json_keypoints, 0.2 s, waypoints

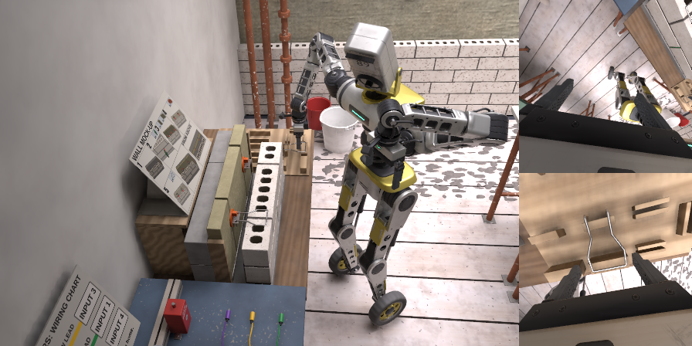R 97 -459 81, 0 0 -100, -55 -83 0, 92. L 279 336 559, 0 0 -100, 0 -100 0, 110. Base. Camera 986 1093 1470, -29 -69 -66, -89 45 -8
{"right": {"points": [96.5, -459.0, 201.5, 128.0, -412.6, 81.6, 66.1, -505.7, 81.4]}, "left": {"points": [278.6, 336.3, 678.7, 278.9, 271.3, 558.7, 278.6, 401.3, 558.7]}, "base": [0.0, 0.0, 0.000]}

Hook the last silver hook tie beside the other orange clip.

{"right": {"points": [96.4, -458.8, 199.5, 128.1, -412.6, 79.5, 66.0, -505.6, 79.5]}}
